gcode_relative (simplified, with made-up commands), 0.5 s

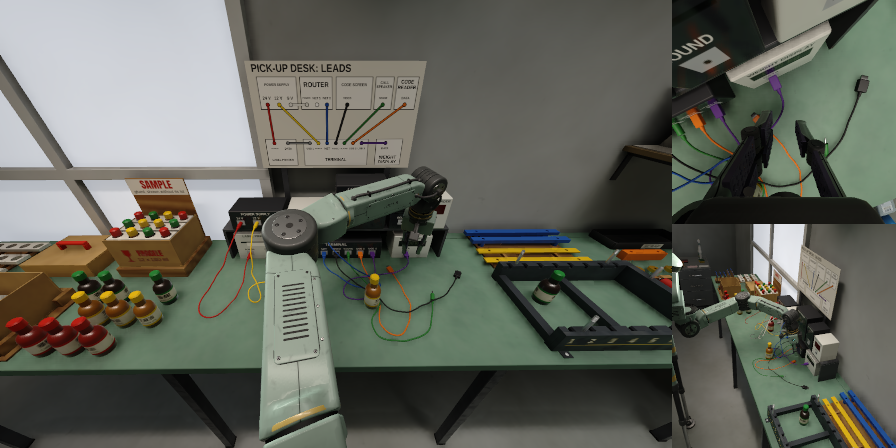R 813 -246 122, 21 -9 -97, -42 -91 0, 29. Base. Head 0 33. Camera 245 0 579, 84 0 -54, 0 -100 0

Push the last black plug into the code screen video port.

G91 G1 X-16.0 Y-112.3 Z-34.0 A-0.2 B0.0 C-10.7 S29.0
